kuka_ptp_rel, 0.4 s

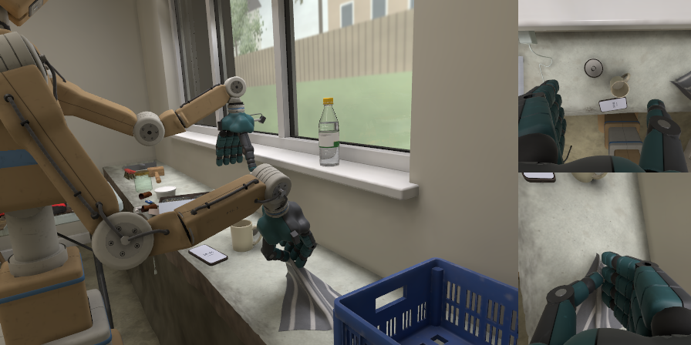R joints 18 19 87 39 -78 10, 594 -244 119, 38 35 -85, 92 -16 35, 0, tips 0 -17 180, 43 5 183, 14 5 183, -14 5 183, -43 5 183. L joints 59 7 61 13 -117 105, 658 156 304, -1 0 -100, 0 -100 0, 156, tips 0 97 180, 43 -93 183, 14 -93 183, -14 -93 183, -43 -93 183. Torso joints 522. Camera 101 -1009 547, 47 86 -22, 87 -49 -6

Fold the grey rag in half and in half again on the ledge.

R: PTP_REL {A1 -9.43, A2 -5.54, A3 9.11, A4 -8.17, A5 3.18, A6 -11.20}
L: PTP_REL {A1 0.12, A2 0.01, A3 -0.36, A4 0.01, A5 0.19, A6 -0.04}
